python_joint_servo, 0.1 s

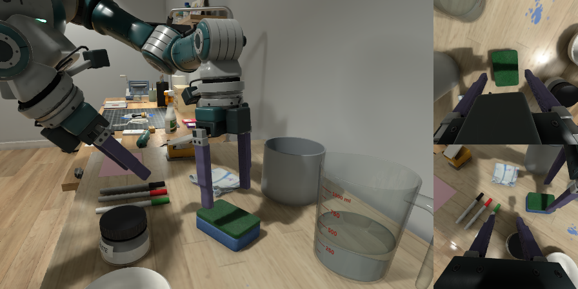R joints 47 31 -68 116 -123 62 -1, 308 42 110, 17 62 -77, 96 -26 1, 45. L joints 61 13 -56 62 49 -91 22, 449 105 78, 12 -3 -99, -27 -96 0, 80. Torso joints 644. Camera 617 -255 286, -44 84 -31, 88 47 2
right.servo_j([0.827, 0.548, -1.190, 2.020, -2.152, 1.079, -0.021])
right.gripper.move(0.045)
left.servo_j([1.058, 0.225, -0.969, 1.083, 0.861, -1.590, 0.379])
left.gripper.move(0.080)
torso.move(0.644)

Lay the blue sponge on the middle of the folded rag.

right.servo_j([0.826, 0.549, -1.190, 2.021, -2.151, 1.079, -0.021])
left.servo_j([1.036, 0.214, -0.979, 1.040, 0.848, -1.541, 0.351])
